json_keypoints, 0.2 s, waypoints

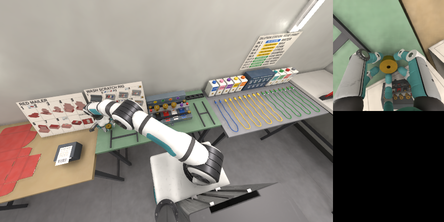R 547 526 23, 5 0 -100, 100 -2 5, 51, tips 0 -34 147, 32 -10 147, 20 27 146, -20 27 146, -32 -10 146. Base. Head -14 54. Camera 13 172 837, 56 -15 -81, -25 -97 0
{"arm": {"points": [540.9, 525.6, 143.3, 511.0, 526.7, 21.8, 582.2, 525.1, 25.2], "thumb": [0.0, -33.6, 146.7], "index": [32.0, -10.1, 146.8], "middle": [19.8, 27.2, 146.3], "ring": [-19.5, 27.4, 146.3], "little": [-31.8, -10.0, 146.1]}, "base": [0.0, 0.0, 0.000], "head": [-0.250, 0.950]}

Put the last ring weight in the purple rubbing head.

{"arm": {"points": [539.7, 526.1, 139.8, 509.9, 527.4, 18.3, 581.2, 525.7, 21.7], "index": [31.9, -9.9, 146.9], "middle": [19.9, 27.2, 146.3], "ring": [-19.6, 27.8, 146.2], "little": [-31.5, -10.0, 145.9]}, "base": [-0.2, 0.0, 0.000]}
